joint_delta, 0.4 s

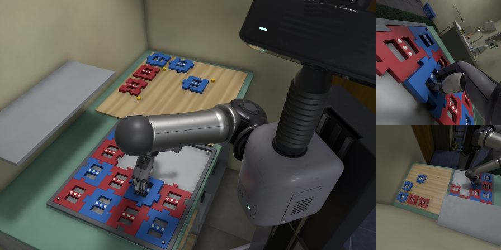R joints 107 -10 -48 129 -68 92 6, 334 -248 847, 12 4 -99, 61 79 11, 11, tips 13 31 105, 18 55 106, 4 55 107, -8 34 54. Torso joints 766. Base. Camera 372 321 1655, -23 -69 -69, -95 31 0

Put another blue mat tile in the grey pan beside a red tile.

R491506507493507498495489t501513496i499493498m500493498r500500499 B500500500
